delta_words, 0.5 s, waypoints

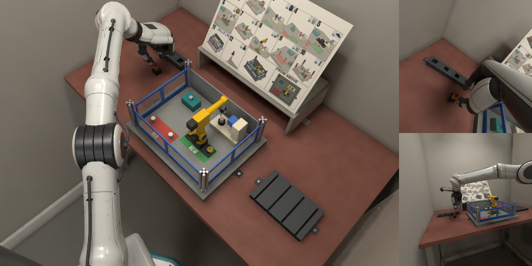R -155 870 872, 2 100 1, 74 -2 68, 12, tips 22 43 176, 22 91 178, 9 62 105, -14 57 94, -31 56 84. Base. Camera 956, 0 85 53, 100 0 0

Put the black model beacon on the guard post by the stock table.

R left 9 down 39 away 7 tipaway 0 open 1t500500500i500500500m500500500r500500500l501500500 B500500500
